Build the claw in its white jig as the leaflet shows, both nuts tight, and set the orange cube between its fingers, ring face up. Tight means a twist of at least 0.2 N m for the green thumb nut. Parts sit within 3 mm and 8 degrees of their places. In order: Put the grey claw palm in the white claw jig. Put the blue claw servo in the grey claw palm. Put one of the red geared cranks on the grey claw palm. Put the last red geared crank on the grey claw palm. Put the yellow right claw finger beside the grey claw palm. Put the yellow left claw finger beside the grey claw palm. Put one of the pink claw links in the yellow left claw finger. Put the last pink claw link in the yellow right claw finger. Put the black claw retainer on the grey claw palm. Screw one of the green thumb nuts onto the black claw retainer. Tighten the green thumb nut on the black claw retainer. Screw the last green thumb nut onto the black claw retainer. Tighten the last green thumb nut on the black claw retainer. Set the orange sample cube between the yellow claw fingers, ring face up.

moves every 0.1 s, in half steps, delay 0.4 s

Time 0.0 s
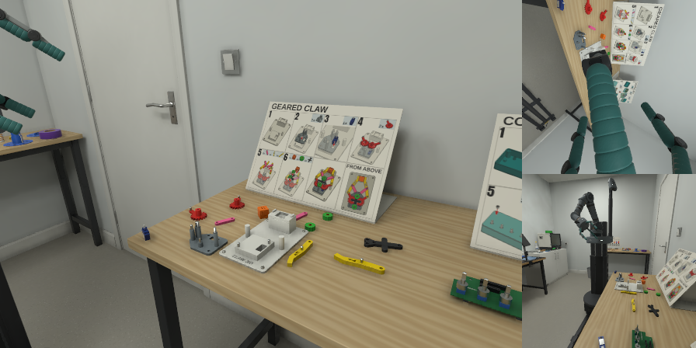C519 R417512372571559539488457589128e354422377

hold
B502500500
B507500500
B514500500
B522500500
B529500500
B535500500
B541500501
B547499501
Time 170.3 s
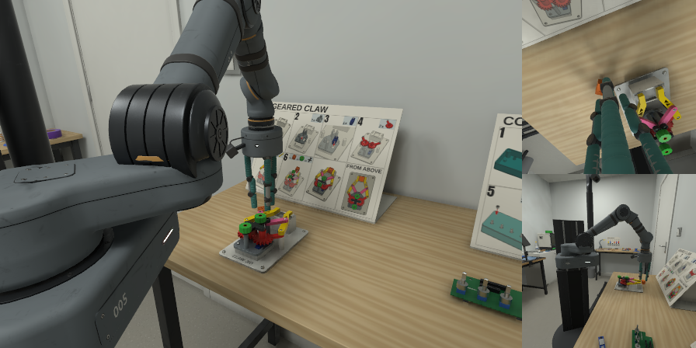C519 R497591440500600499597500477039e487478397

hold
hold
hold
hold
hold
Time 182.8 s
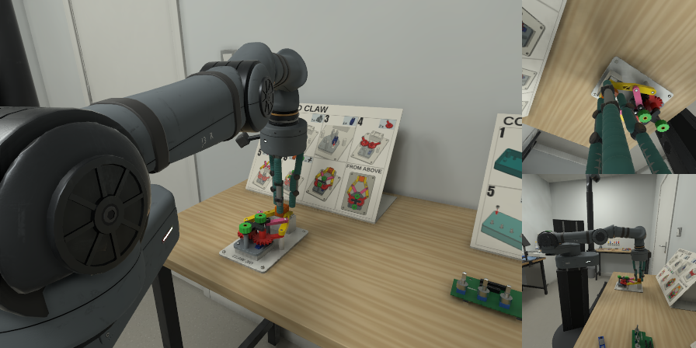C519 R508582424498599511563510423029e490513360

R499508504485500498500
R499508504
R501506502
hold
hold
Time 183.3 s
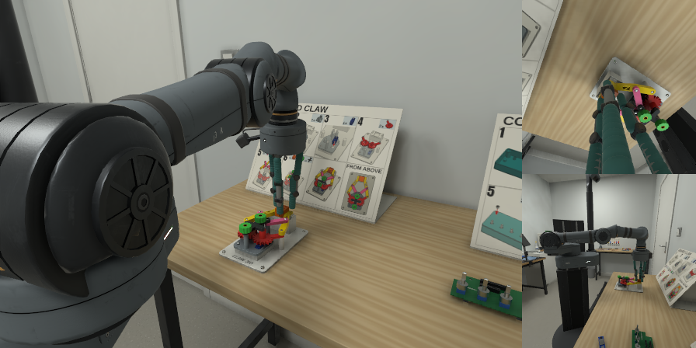C519 R508583424498600504563504422029e492511365

R501500502
hold
hold
hold
R500500500500500500510
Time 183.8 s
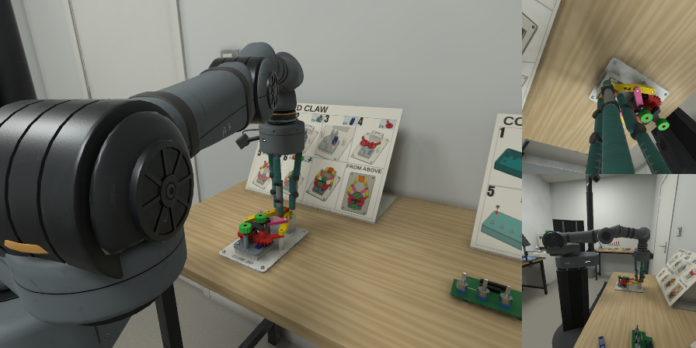C519 R508584424499600500563500422029e492511368

hold
hold
hold
R500494500
R500478500
R500456500
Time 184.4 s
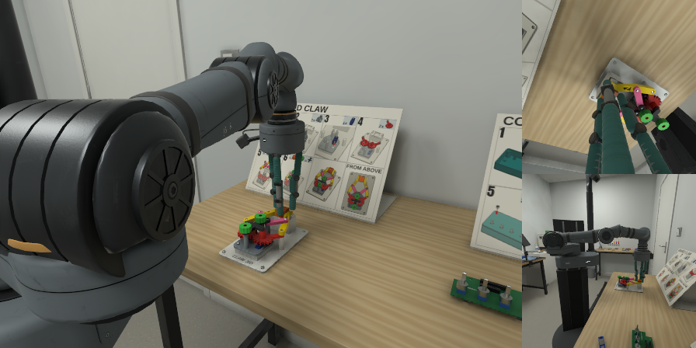C519 R508584424499600499563500422036e492511368

R499430498
R500414500506500498504
R501408502515500495500
R501418502527500492509e472472444
R501442502532500490500
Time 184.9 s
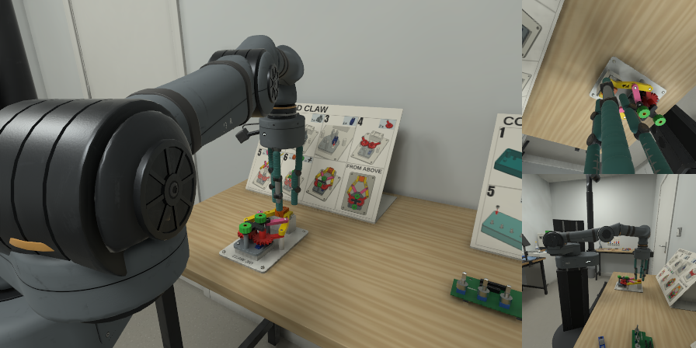C519 R508577424499600500563500422039e492505368

R501468502532500490503
R501484504525500492500
R501488504516500497500e480500471
R501496502506500500500
hold
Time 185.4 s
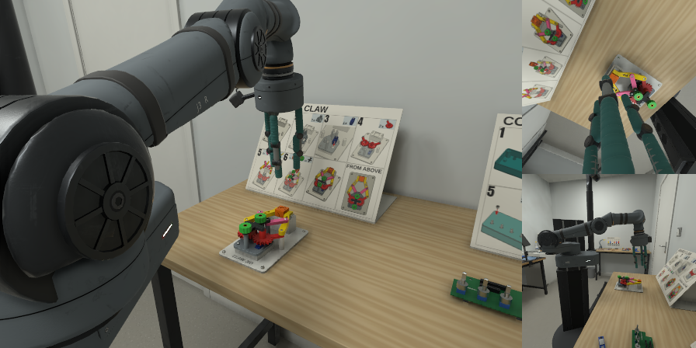C519 R509557425506598520563512423049e484499354

hold
hold
hold
hold
hold
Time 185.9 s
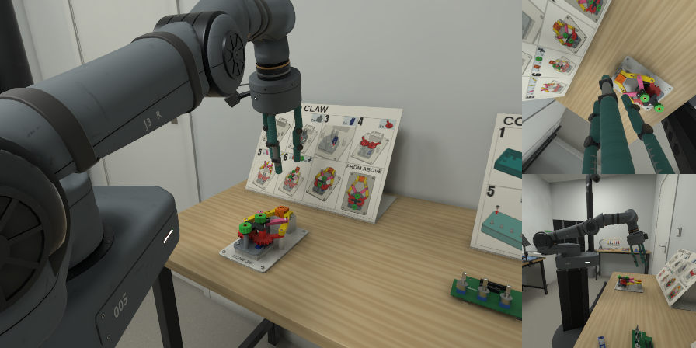C519 R509555425508595530563518425050e481499350

hold
hold
hold
hold
hold
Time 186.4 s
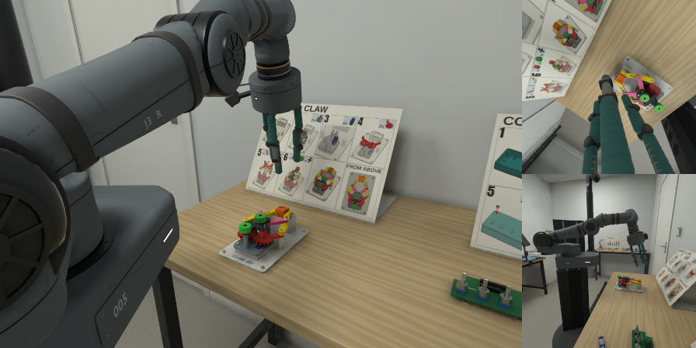C519 R509555425508595530563518425050e481499350

hold
hold
hold
hold
hold
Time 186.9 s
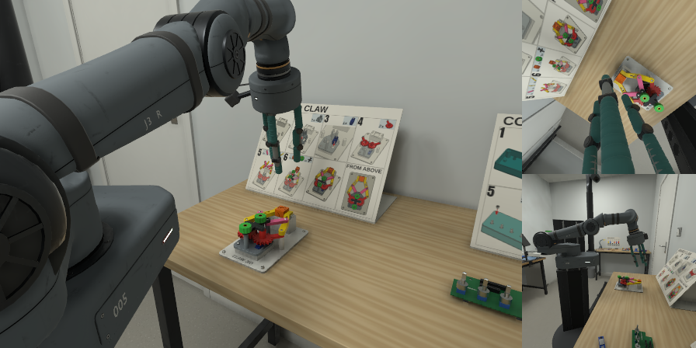C519 R509556425508595530563518425050e481499350

done
